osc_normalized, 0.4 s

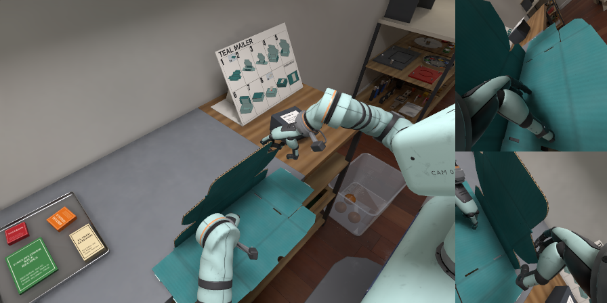R 438 -160 1031, 0 0 -100, 95 32 0, 26, tips 13 13 90, 13 65 91, 5 37 62. L 421 32 863, 2 -3 -100, -57 82 -3, 56, tips 13 11 103, 13 -79 106, 5 -37 63. Base. Camera 131 331 1575, 52 -51 -68, -70 -72 0

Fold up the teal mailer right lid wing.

[-0.015, -0.004, -0.006, 0.000, 0.000, 0.000, 0.37, 0.000, 0.000, 0.000, 0.000, 0.000, 0.000, 0.000, 0.000, 0.000, 0.000, 0.000, 0.000, 0.000, 0.000, 0.000, -0.37, 0.000, 0.000, 0.000, 0.000, 0.017, 0.009, 0.000, 0.000, 0.000, 0.000, 0.000, 0.000]
